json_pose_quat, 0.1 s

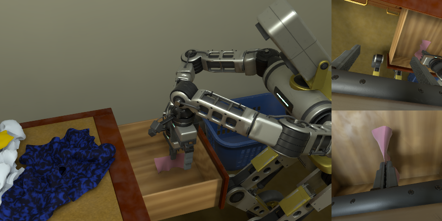R 438 -162 636, 1 0 -100, 6 -100 0, 2. L 518 115 940, 0 0 -100, 0 -100 0, 110. Camera 853 943 1802, -25 -74 -62, -95 31 3
{"right": {"position": [0.438, -0.162, 0.636], "rotation": [0.001, 1.000, 0.030, 0.003], "gripper": 0.002}, "left": {"position": [0.518, 0.115, 0.940], "rotation": [0.000, -1.000, 0.000, 0.000], "gripper": 0.110}}

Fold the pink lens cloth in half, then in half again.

{"right": {"gripper": 0.001}, "left": {"position": [0.518, 0.116, 0.940]}}
